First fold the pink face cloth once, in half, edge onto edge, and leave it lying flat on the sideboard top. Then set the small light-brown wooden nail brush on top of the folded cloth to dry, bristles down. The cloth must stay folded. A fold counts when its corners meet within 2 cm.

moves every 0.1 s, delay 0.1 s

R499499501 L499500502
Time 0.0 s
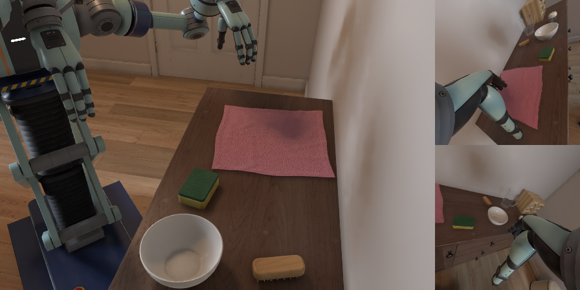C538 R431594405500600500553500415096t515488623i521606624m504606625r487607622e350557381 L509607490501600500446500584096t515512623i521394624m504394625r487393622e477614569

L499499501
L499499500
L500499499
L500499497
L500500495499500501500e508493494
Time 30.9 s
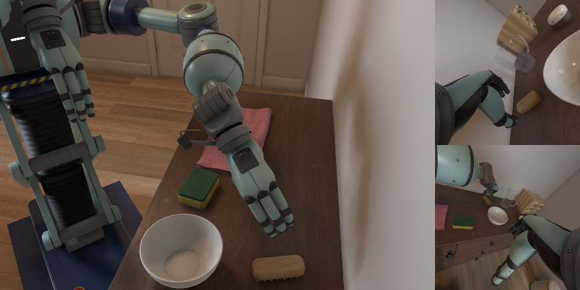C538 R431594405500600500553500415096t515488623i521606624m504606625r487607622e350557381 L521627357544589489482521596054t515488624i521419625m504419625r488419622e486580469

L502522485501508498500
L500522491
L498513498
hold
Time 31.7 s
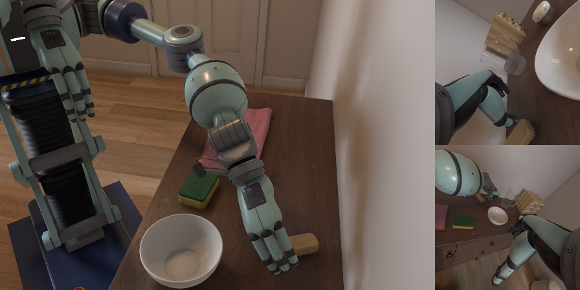C538 R431594405500600500553500415096t515488623i521606624m504606625r487607622e350557381 L524637348545588485496519598054t515488624i521419625m504419625r488419622e478589459

hold
L501498513501497501500
L508498520503494503500
L513498525504492505500
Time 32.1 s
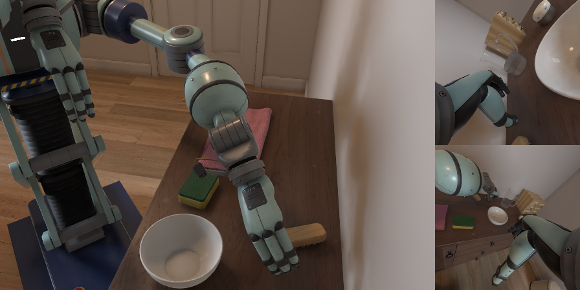C538 R431594405500600500553500415096t515488623i521606624m504606625r487607622e350557381 L525638349545588486494518598054t515488624i521419625m504419625r488419622e478589460

L513499526504491506500
L512499524503492505500
L508499520502495503500
L503498514501497501500
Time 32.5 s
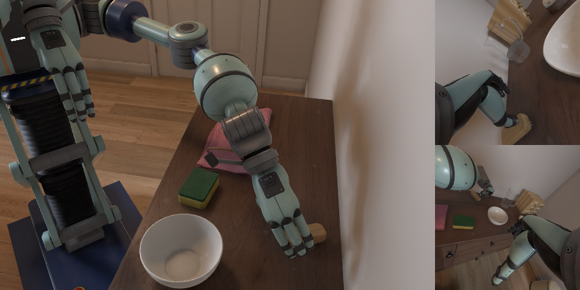C538 R431594405500600500553500415096t515488623i521606624m504606625r487607622e350557381 L532638357539592496482512598054t515488624i521419625m504419625r488419622e481588462

L498498508
L496498505500500500500
hold
hold
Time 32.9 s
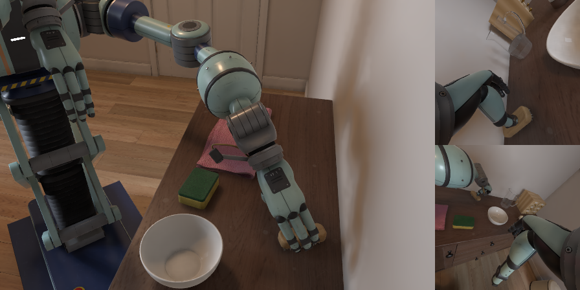C538 R431594405500600500553500415096t515488623i521606624m504606625r487607622e350557381 L533638360538593497479511597054t515488624i521419625m504419625r488419622e482588464

L502498511500501500500
Re500505498 L507498518500502500500e498504498
L510498520500502500500
L507497516500502500500
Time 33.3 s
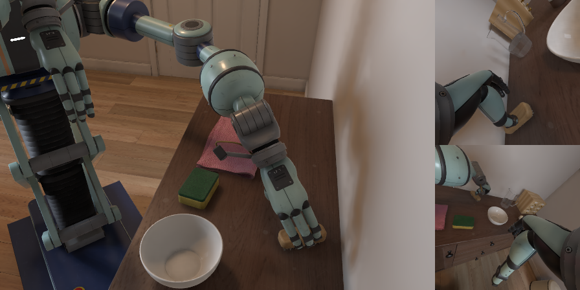C538 R431594405500600500553500415096t515488623i521606624m504606625r487607622e350557381 L536638363537593497480511597054t515488624i521419625m504419625r488419622e484587466

L502498511
hold
hold
hold
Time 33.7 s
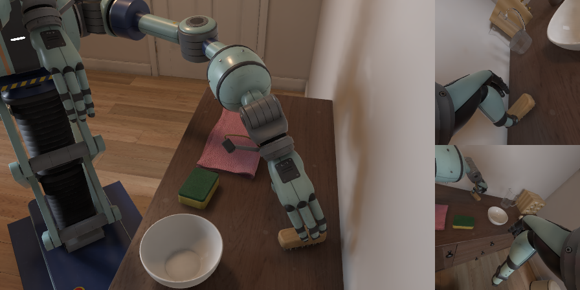C538 R431594405500600500553500415096t515488623i521606624m504606625r487607622e350557381 L539638366537593497482511598054t515488624i521419625m504419625r488419622e486587469

hold
L496501504
L496503505
L496504505
L497504505
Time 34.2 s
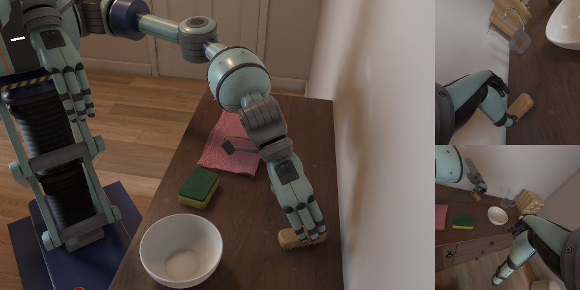C538 R431594405500600500553500415096t515488623i521606624m504606625r487607622e350557381 L538639366537593497482511598054t515488624i521419625m504419625r488419622e486587469

L497504504
L497504504499499499500
L496504504
L496504505
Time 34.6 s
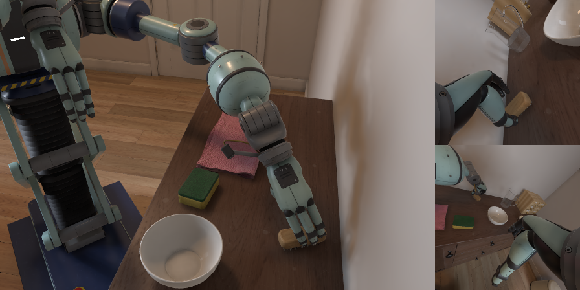C538 R431594405500600500553500415096t515488623i521606624m504606625r487607622e350557381 L538642366538593497481511598054t515488624i521419625m504419625r488419622e486589470

L496504504
L497504504
L496504503
L496503504
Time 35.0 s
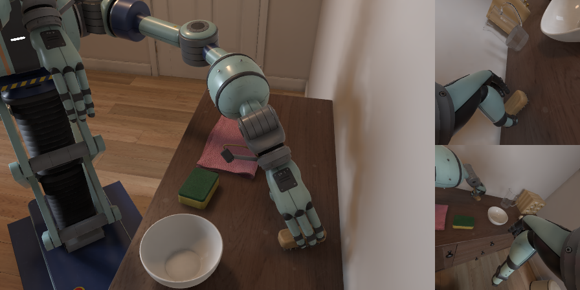C538 R431594405500600500553500415096t515488623i521606624m504606625r487607622e350557381 L539644366538593497481511598054t515488624i521419625m504419625r488419622e486590470

L496504504
L497504504500500500500
L496504504
L496501504
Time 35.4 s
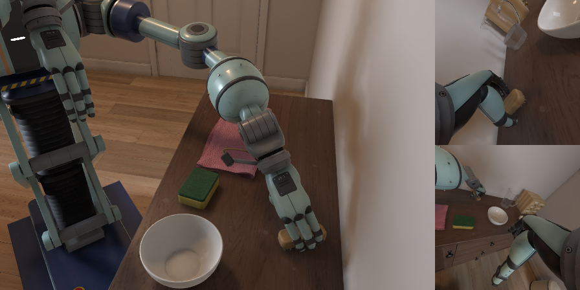C538 R431594405500600500553500415096t515488623i521606624m504606625r487607622e350557381 L538647366537593497481511598054t515488624i521419625m504419625r488419622e486591469

hold
L497498504
hold
Lt500499500i500501500m500501500r500501500
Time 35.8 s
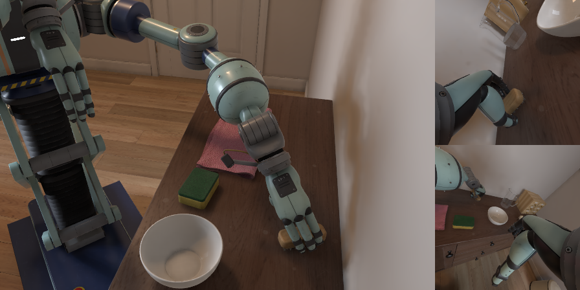C538 R431594405500600500553500415096t515488623i521606624m504606625r487607622e350557381 L539647366537593497481511598054t515488624i521419625m504419625r488419622e486592469

Lt500495500i500504500m500504500r500504500
Li500505500m500505500r500505500
Lt500495500i500505500m500505500r500505500
Lt500496500i500505500m500505500r500505500
Lt500496500i500505500m500505500r500505500
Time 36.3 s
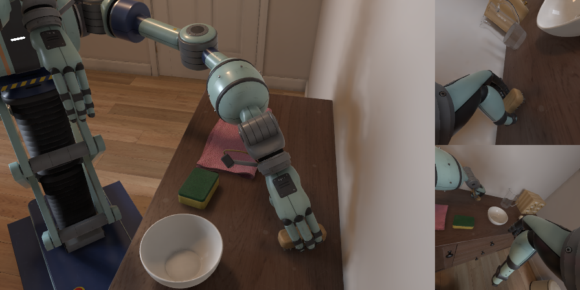C538 R431594405500600500553500415096t515488623i521606624m504606625r487607622e350557381 L539648366537593497481511598044t515483624i521424625m504424625r488424622e486592469

Lt500496500i500505500m500505500r500506500
Lt500496500i500505500m500505500r500506500
Lt500496500i500505500m500505500r500506500
Lt500499500i500501500m500501500
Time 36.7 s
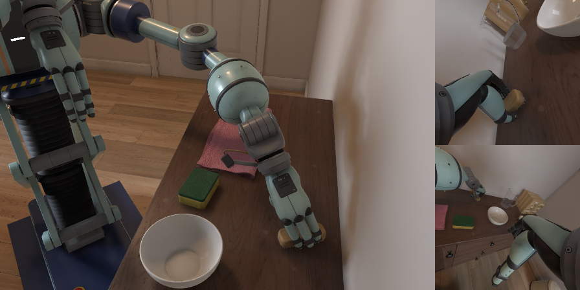C538 R431594405500600500553500415096t515488623i521606624m504606625r487607622e350557381 L539648366537593497481511598035t515479624i521430625m504429626r488431622e486592469

Lt500492499i500503499m500502499
Lt501485497i500507498m500503498
Lt501482496i500509498m501505498
Lt501484496r500501500
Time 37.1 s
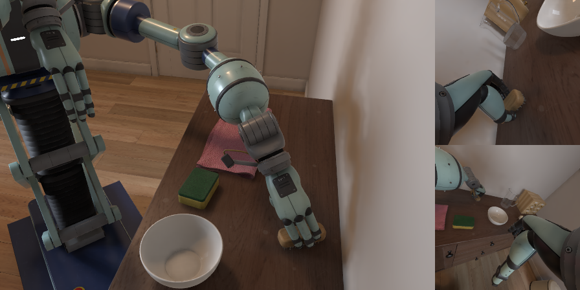C538 R431594405500600500553500415096t515488623i521606624m504606625r487607622e350557381 L539647366537593497481511598032t515477624i521431625m504430625r488434622e486592469

Lt501483496i500510498m500507499r500503500
Lm500507498
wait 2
L495488506
L495476509
Re500505498 L493465517e506483509
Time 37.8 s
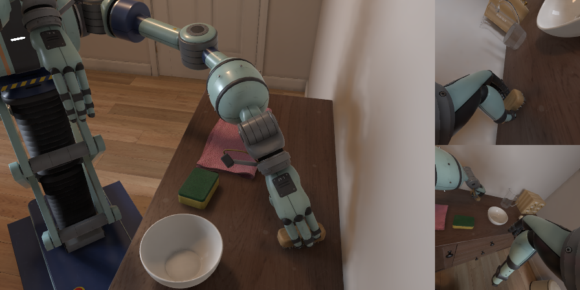C538 R431594405500600500553500415096t515488623i521606624m504606625r487607622e350557381 L538646367538593497481511598031t516477624i521431625m504431625r487436622e486591470

L490464527500498500500
L488472537500493500500
L486484543500488500500
L485493547500485500500
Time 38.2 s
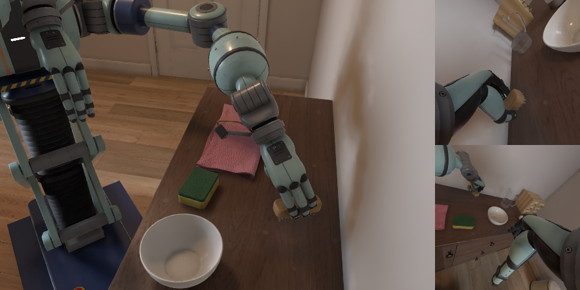C538 R431594405500600500553500415096t515488623i521606624m504606625r487607622e350557381 L535633376538592498478512597031t516477624i521431625m504431625r488436622e493581483

L484497550500483500500
L483499553500483500500e507497526
L483500554501483500500
L483500554501483501500
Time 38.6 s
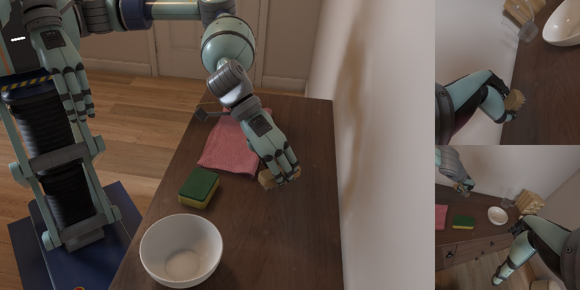C538 R431594405500600500553500415096t515488623i521606624m504606625r487607622e350557381 L529632396538592505456513589031t516477624i521431625m504431625r487436622e498578500

L483500554501483501500
L483500554501483500500
L483500554501483500500e501501520
L483500554501483500500e500500518
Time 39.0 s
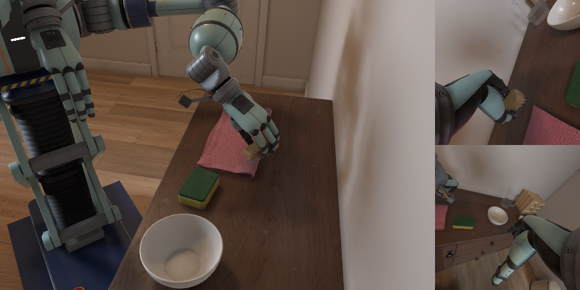C538 R431594405500600500553500415096t515488623i521606624m504606625r487607622e350557381 L522632419535592514437512576031t516477624i521431625m504431625r487436622e500579515

L483501554501483500500
L484508550501488501500
L486516544501494501500
L490521533
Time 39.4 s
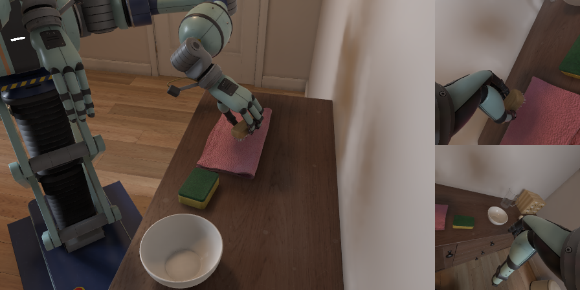C538 R431594405500600500553500415096t515488623i521606624m504606625r487607622e350557381 L515633440531593521422512561031t516477624i521431625m504431625r487436622e499580528

L494522520
L497516510
hold
hold
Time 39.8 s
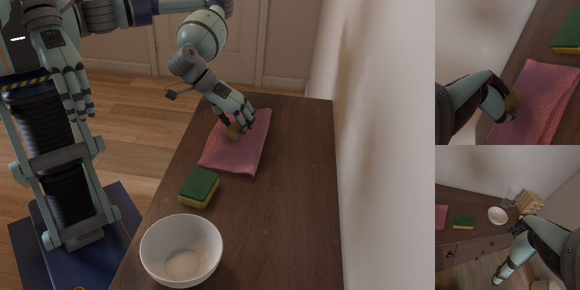C538 R431594405500600500553500415096t515488623i521606624m504606625r487607622e350557381 L512642450530593522421512560031t516477624i521431625m504431625r487436622e498585535

hold
L499500501
L499502501
L499504501
L500505501
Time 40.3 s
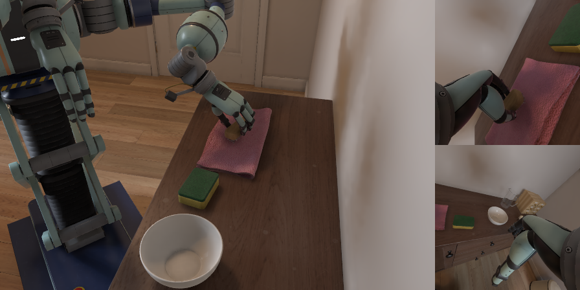C538 R431594405500600500553500415096t515488623i521606624m504606625r487607622e350557381 L512643450530593523421511560031t516477624i521431625m504431625r487436622e498585535

L500505501
L499504501
L499504501
L499503501
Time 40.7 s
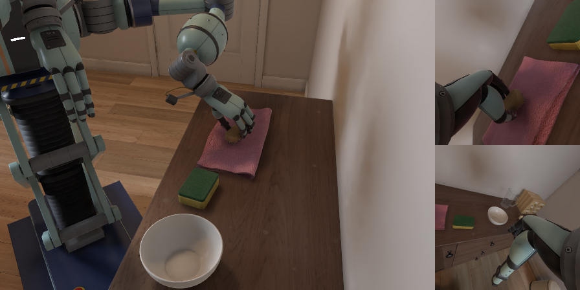C538 R431594405500600500553500415096t515488623i521606624m504606625r487607622e350557381 L512645450530593523421511560031t516477624i521431625m504431625r487436622e498585535

L499503501r501503499
L499498502
R499500501 L499498502
hold
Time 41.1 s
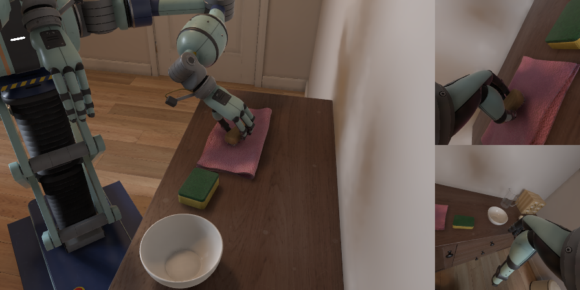C538 R431594405500600500553500415096t515488623i521606624m504606625r487607622e350557381 L512645450531593523421512560031t516477624i521431625m504431625r488436622e499586534

R499499501
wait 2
Lt500491498i499505499m500503499r500502499
Lt499500500i500501500m500501500r500501500
Lt500501500i500499500m500499500r500499500
